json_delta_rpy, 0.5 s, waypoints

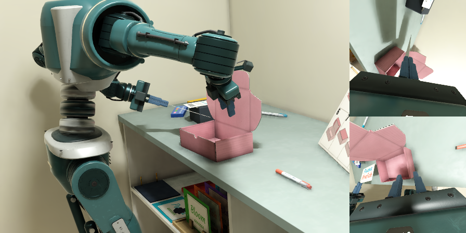R 380 -169 983, 37 41 -83, 9 -91 -41, 30. L 343 232 933, 85 -38 -37, 42 5 91, 0. Base. Camera -323 -1408 1338, 38 89 -25, 91 -41 -8

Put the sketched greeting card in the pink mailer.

{"right": {"position": {"x": -0.6, "y": 0.1, "z": -0.4}}, "left": {"position": {"x": 32.2, "y": -168.7, "z": -11.3}, "rotation": {"roll": -0.6, "pitch": 4.9, "yaw": -1.5}}, "base": {"forward": -0.2, "left": 0.0, "turn_left": 0.0}}
